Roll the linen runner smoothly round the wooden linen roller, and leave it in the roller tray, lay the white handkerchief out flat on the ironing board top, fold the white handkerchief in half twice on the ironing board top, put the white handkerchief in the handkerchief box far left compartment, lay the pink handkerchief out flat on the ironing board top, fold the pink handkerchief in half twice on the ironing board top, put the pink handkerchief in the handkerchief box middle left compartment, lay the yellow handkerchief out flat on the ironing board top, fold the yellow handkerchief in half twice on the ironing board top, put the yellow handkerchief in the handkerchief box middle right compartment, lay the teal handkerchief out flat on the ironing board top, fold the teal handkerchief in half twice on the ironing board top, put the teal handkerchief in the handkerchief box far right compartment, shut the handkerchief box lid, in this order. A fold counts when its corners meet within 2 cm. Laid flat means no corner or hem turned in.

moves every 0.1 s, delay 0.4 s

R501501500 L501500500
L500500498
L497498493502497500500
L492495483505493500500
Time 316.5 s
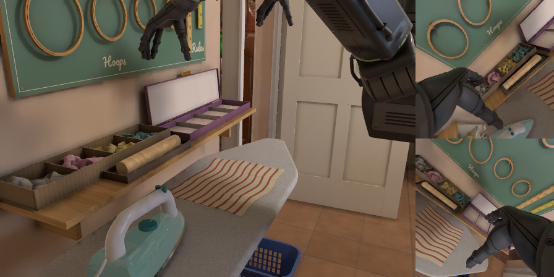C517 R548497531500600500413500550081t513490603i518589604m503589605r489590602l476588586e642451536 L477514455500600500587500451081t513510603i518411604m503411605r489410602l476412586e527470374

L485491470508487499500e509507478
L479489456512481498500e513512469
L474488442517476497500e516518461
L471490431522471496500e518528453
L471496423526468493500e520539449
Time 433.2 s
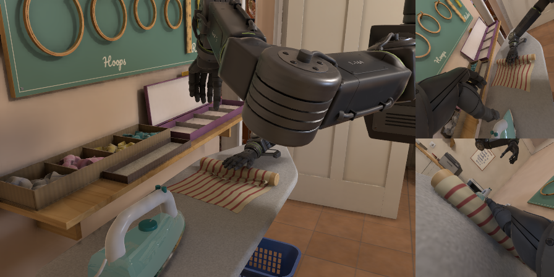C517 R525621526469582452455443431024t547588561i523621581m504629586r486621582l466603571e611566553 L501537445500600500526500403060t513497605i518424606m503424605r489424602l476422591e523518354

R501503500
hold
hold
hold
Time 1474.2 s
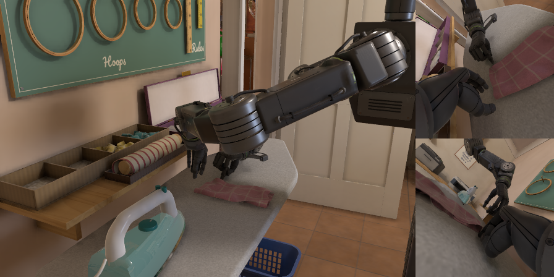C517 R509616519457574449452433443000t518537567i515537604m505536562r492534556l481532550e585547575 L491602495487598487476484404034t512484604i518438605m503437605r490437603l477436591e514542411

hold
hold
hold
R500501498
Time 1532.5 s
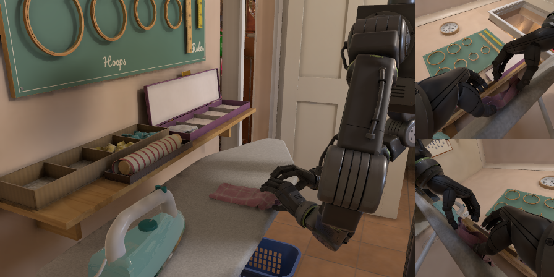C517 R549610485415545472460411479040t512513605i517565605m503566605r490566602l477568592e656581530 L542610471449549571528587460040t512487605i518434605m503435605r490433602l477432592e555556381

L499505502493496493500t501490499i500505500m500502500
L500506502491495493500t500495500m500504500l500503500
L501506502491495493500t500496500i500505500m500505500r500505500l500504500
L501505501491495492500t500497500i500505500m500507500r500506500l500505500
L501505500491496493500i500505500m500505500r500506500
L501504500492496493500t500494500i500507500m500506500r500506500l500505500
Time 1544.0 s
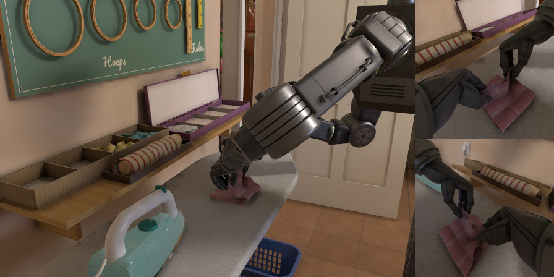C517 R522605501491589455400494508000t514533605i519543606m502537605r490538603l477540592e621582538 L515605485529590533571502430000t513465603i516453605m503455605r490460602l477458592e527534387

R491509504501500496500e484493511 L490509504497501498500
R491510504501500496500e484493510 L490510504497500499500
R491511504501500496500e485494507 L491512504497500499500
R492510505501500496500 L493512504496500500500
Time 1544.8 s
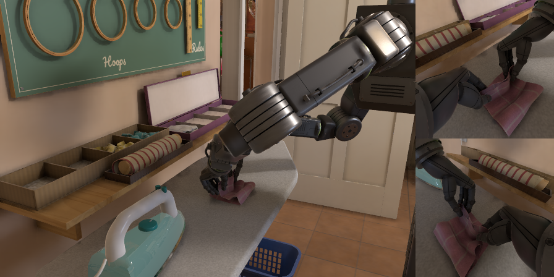C517 R516611504499590457400502508000t514533605i519543606m502537605r490538603l477540592e612578544 L508610488533591526570495429000t513465603i516453605m503455605r490460602l477458592e522534394

hold
L501500500
hold
Rt500516493i498491496m501500498r499504500l499504500 Lt502490495i501508497m500502498r500497500l499497500
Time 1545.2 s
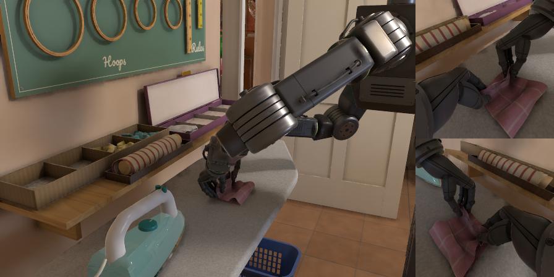C517 R515612504501590457400504508000t514533605i519543606m502537605r490538603l477540592e610577544 L507612488533591524570493429000t513465603i516453605m503455605r490460602l477458592e521535396

Rt499502497i499503499m501510500r499511500l499510501 Lt500502499i502499499m500496499r500490501l499492500
Rt498492499i499512500m500513500r499515500l499517501 Lt500510501i501493500m500491500r500487500l499487500
Rt499490499i500511499m500514500r501510500l500511500 Lt499511502i501491501m500491501r500489500l500489500
Rt499490501m501511501r501508500 Li500493501m500494501r500493499
Rt500495501i500503500m501506501l501503499 Ll501496500
Rm500502500
hold
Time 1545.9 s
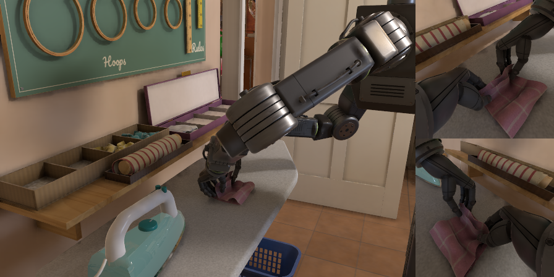C517 R515612504500590457400504508000t513533604i518547605m503545605r489547602l476549593e610577544 L507612488533591524570493429003t513467603i518452605m503451604r489452603l476451592e521535396

hold
hold
R498500501 L498501501
R495500503r500501500 L496501503
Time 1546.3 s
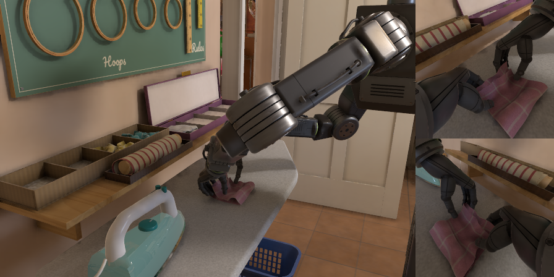C517 R515612504500590457400504508019t513523605i518555605m503555605r490555602l477557592e610577544 L507612488533591524570493429019t512476605i518445606m503445605r489445602l477443592e521535396

R493501504 L494501504
R492501505m500501501l500501500 L493501505t500501500i500499500r500499500l500499500
R493501505 L492501505
R493501505t500499500i500501500m500501500r500501500 L492501505m500499500
R494501505 L492501504
R494499505t500498500i500502500m500501500r500501500l500502500 L492499504t500502500i500498500m500498500r500498500l500498500
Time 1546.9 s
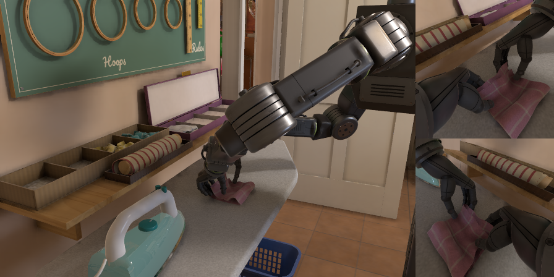C517 R514612505500590457400504508019t513523605i518555605m503555605r490556602l477557592e609577544 L506612489533591524570493429019t512476605i518445606m503445605r489445602l477443592e521535397

R494490506i500502500m500502500r500502500 L492490502m500498500
R496479508t500498500 L491479500
R499472514i500502500m500502500r500502500l500502500e494490521 L488471493t500502500i500499500m500498500r500498500l500498500
R503470519i500501500e497488528 L486468487i500499500r500499500
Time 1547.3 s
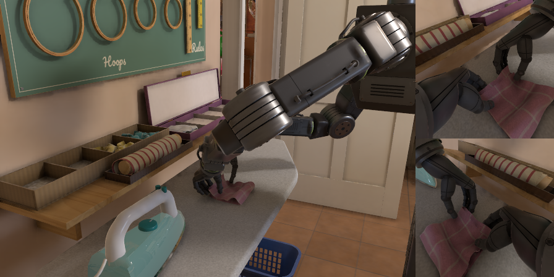C517 R511612507501590457400504508020t513523605i518556605m503556605r490557602l477558592e607576545 L503612490533591524570493429020t512477605i518444606m503444605r489444602l477442592e520535399

R504478518 L489476488
R504487511 L494486492
L498494497
hold
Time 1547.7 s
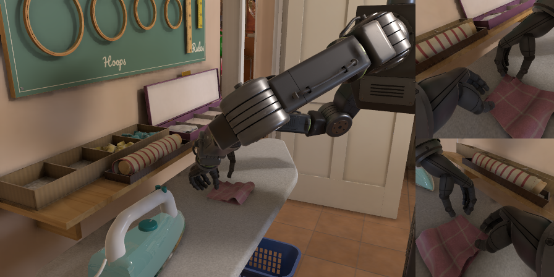C517 R509608509500590457400504508024t512521605i518558605m503558605r489558602l476560592e605575547 L500607490533591524570493429024t512479605i518442606m503442605r489442602l477440592e519532399

hold
hold
R514499491502500498500t500498500i500502500m500502500r500501500l500501500e503498508 L500497494500502502500t501501500i500498500m500499500r500498500l500499500
R527498482503499495500e507499509 L499493489499504504500t501502500
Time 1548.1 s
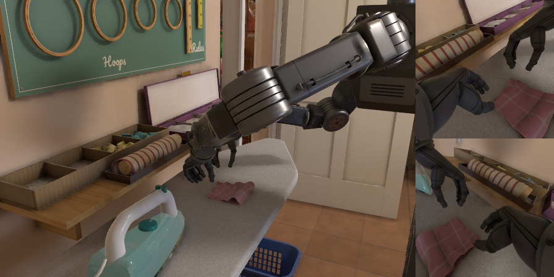C517 R510602513500590457400504508025t512521605i518558605m503558605r489559602l476561592e605572553 L497601487533591524570493429026t512480605i518442606m503441605r489441602l477439592e519528396

R538497474505499494500t500493500i500507500m500507500r500507500l500507500e511502507 L498490484499505505500t500503500i500497500m500498500r500497500l500497500
R542498472505499493500t500498500i500501500m500501500r500502500l500502500 L498488483499506506500t500502500i500499500r500499500l499498500
R540498473506499492500t500494500i500505500m500505500r500506500l501506500e508504500 L498489483498506506500t500503500i500498500m500497500r500498500l499497500
R537499475506498492500t500499500i500501500m500501500r500501500l501501500e501498505 L498490484498506506500t500501500m500498500l500499500
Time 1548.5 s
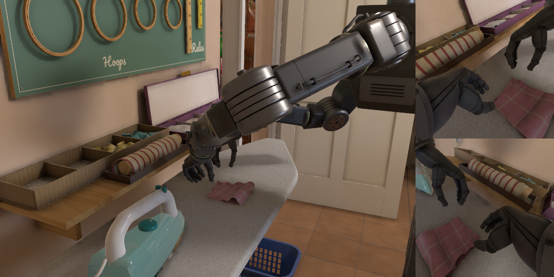C517 R512602512501591458400505508027t512520605i518559606m503559605r489560603l476561592e605572553 L496601486532592523570494428027t512480605i518441606m503441605r489440602l477439592e519528396

R533499478506498492500t500493500i500507500m500507500r500506500l501506500e495493510 L498492487498506506500t500503500i500497500m500497500r500497500l500497500
R530500480506498492500t500499500i500501500m500501500r500500499l500501500e490490512 L499493489498506506500t500501500i500498500m500499500r500498500l500499500
R525501483506498492500t500494500i500505500m500505500r500505500l500505500e486489511 L500495492498506506500t500503500i500497500m500497500r500497500l500497500
R522501485505499492500t500490500i500509500m500509500r500510500l500506499e484488509 L501496494499506506500
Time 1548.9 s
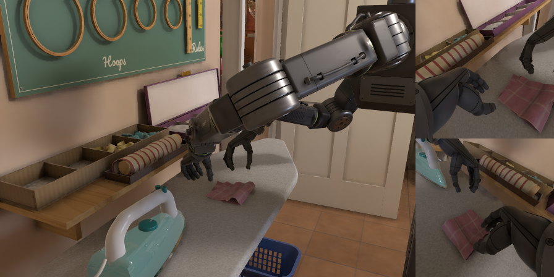C517 R524601504508593463401512508036t512515605i518564606m503564605r489565603l477567592e608573555 L495597481528594520565497425032t513483605i518438606m503438605r489438602l477436592e521524392

R518503488504499494500t500485500i500515500m500515500r500515500l500510497e487490508 L501498496499505504500
R517506490t500485500i500514500m501515500r500515500l500511496e493493507
R515510492i500510499e499496506 L501500499
R513512494e501497506
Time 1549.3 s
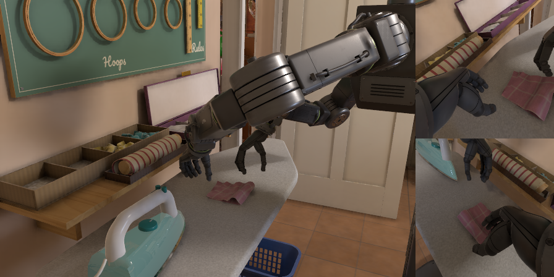C517 R532601498516594469402519507046t512510605i518568606m503568605r489568602l477571592e606571558 L495595478523596517561499420037t512485605i518435606m503436606r489435602l477433592e522522389

R511513495l500502499e501497505
R508514497e500496506
R504513499e498495506
R500512501e497495505
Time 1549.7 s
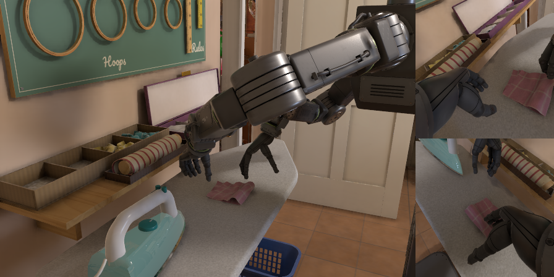C517 R537602495520594472403523507078t512494605i518585605m504585606r489585603l477583588e604568560 L494595477521597515558500418040t512486605i518435606m503434606r489434602l477432592e522521388

R498511502e496496504
R496509503e497497502
R495508503
R494506503
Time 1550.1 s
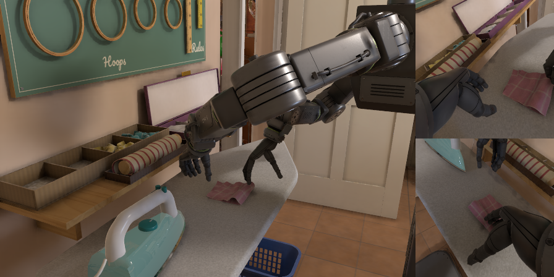C517 R539606494520594472403523507079t512494604i518586605m504585606r489586603l477585588e604567562 L494595477521597515558500418040t512486605i518435606m503434606r489434602l477432592e522521388

R494505504
R494504504
R493503505
R492503505
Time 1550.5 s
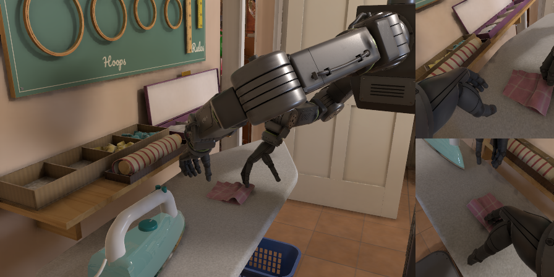C517 R538609495520594472403523507079t512494604i518586605m504585606r489586603l477585588e603566563 L494595477521597515558500418040t512486605i518435606m503434606r489434602l477432592e522521388

R491503505
R490503505
R489502506
R488502507
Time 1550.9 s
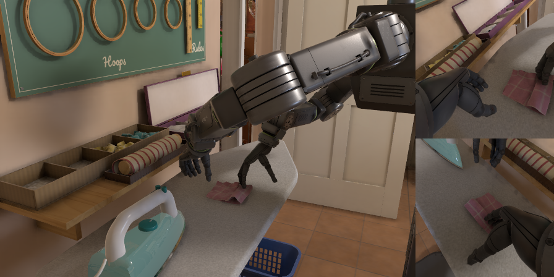C517 R535610497520594472403523507079t512494604i518586605m504585606r489586603l477585588e602566562 L494595477521597515558500418040t512486605i518435606m503434606r489434602l477432592e522521388

R487501508
R486501508
R487501508
R488502507500500500500
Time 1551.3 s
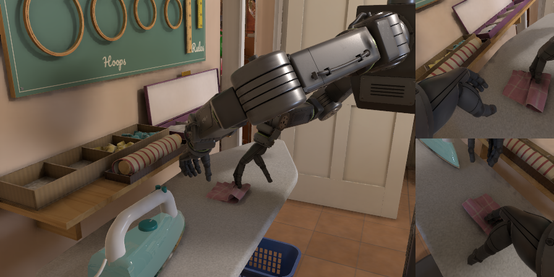C517 R532611498520594472403523507079t512494604i518586605m504585606r489586603l477585588e601565562 L494595477521597515558500418040t512486605i518435606m503434606r489434602l477432592e522521388

R490502506
R492501505
R494499504
R496497504
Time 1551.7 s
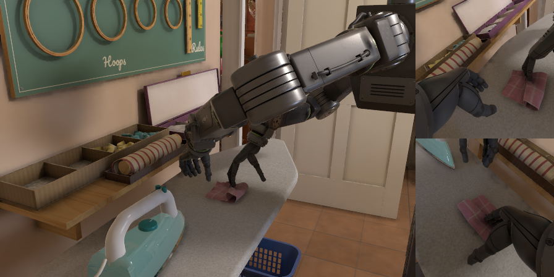C517 R528611500520594472403523507079t512494604i518586605m504585606r489586603l477585588e599564562 L494595477521597515558500418040t512486605i518435606m503434606r489434602l477432592e522521388

R497494503
R498491503
R501487502
R505483501
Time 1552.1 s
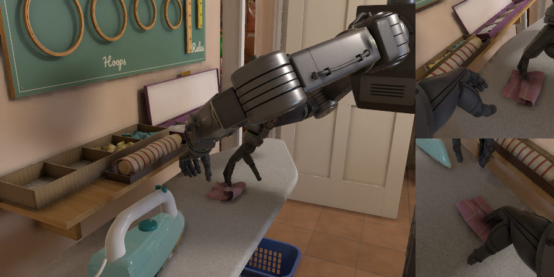C517 R525611502521594472403523507079t512494604i518586605m504585606r489586603l477585588e597563562 L494595477521597515558500418040t512486605i518435606m503434606r489434602l477432592e522521388

R510479500e500494509
R513477499e499490513
R512482499e498490512
hold
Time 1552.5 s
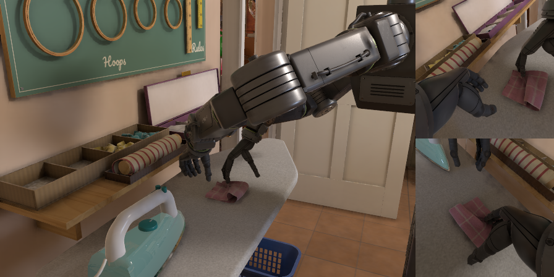C517 R524608503521594472403523507079t512494604i518586605m504585606r489586603l477585588e596562562 L494595477521597515558500418040t512486605i518435606m503434606r489434602l477432592e522521388

hold
hold
hold
hold
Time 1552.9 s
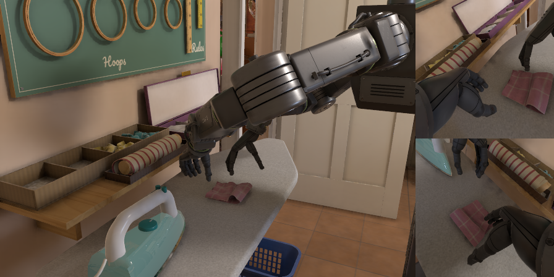C517 R527602503520594472403523507079t512494604i518586605m504585606r489586603l477585588e596560565 L494595477521597515558500418040t512486605i518435606m503434606r489434602l477432592e522521388

R504508494500505500500e499501497
R506516488500510500500e499503494
R509521485500514500500e501508490
R509521486500515501500e504511488
R509518490500511501500
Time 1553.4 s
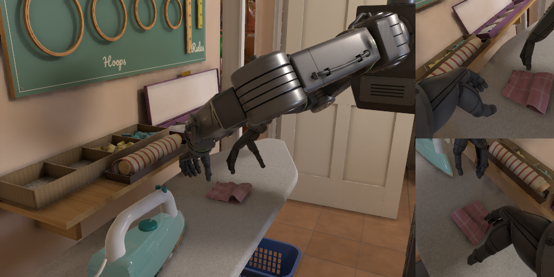C517 R528601502520594472403523507079t512494604i518586605m504585606r489586603l477585588e596559566 L494595477521597515558500418040t512486605i518435606m503434606r489434602l477432592e522521388

R508516493
R506513496500503500500
R506511497
R506508498
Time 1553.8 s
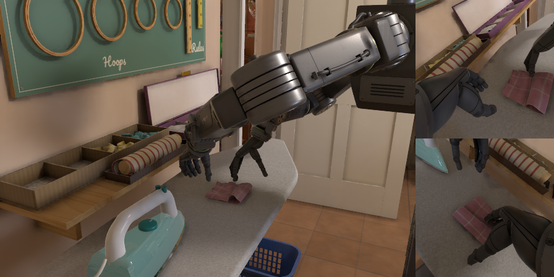C517 R530607498516594469405523520079t512494604i518586605m504585606r489586603l477585588e596561564 L494595477521597515558500418040t512486605i518435606m503434606r489434602l477432592e522521388

R507505498
R508503497
R508502496
R508501496
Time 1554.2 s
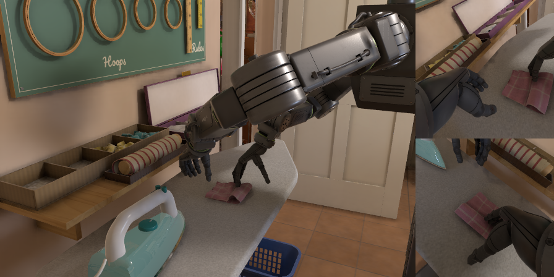C517 R531611497515594469406523524079t512494604i518586605m504585606r489586603l477585588e598563562 L494595477521597515558500418040t512486605i518435606m503434606r489434602l477432592e522521388

R508501496
R508501497
R508501497
R508501497
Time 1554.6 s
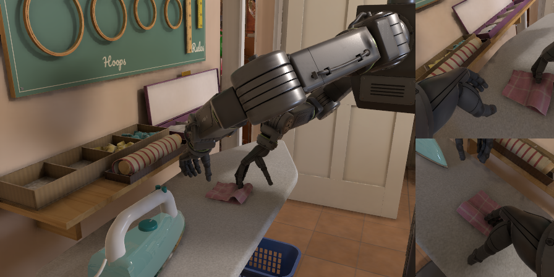C517 R533611496515594469406523524079t512494604i518586605m504585606r489586603l477585588e599564562 L494595477521597515558500418040t512486605i518435606m503434606r489434602l477432592e522521388

R509500497
R508500497
R507500498
R505499498
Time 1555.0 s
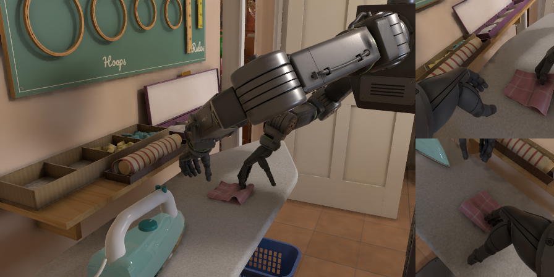C517 R535612495515594469406523524079t512494604i518586605m504585606r489586603l477585588e600565562 L494595477521597515558500418040t512486605i518435606m503434606r489434602l477432592e522521388

R504496499
R504493499e496495505
R503489499e493492507
R502486498e487487509
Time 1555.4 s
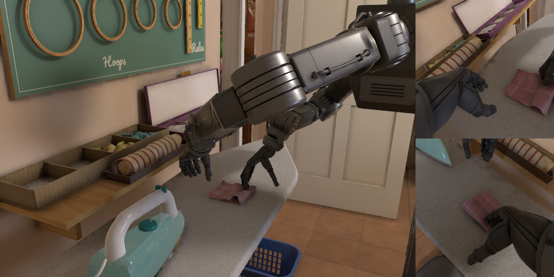C517 R537611494515594469406523524079t512494604i518586605m504585606r489586603l477585588e601565562 L494595477521597515558500418040t512486605i518435606m503434606r489434602l477432592e522521388

R501482496e483482509
R501477495e479478510
R501476494e478477509
R501481496e483482507
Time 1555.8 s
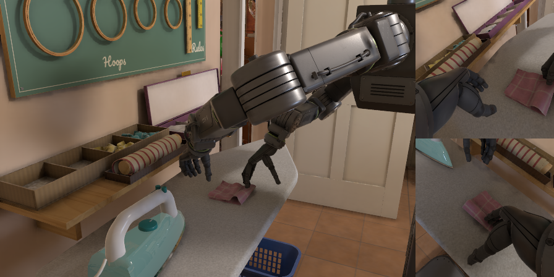C517 R538609494515594469406523524079t512494604i518586605m504585606r489586603l477585588e600565563 L494595477521597515558500418040t512486605i518435606m503434606r489434602l477432592e522521388

hold
R501495499
hold
hold
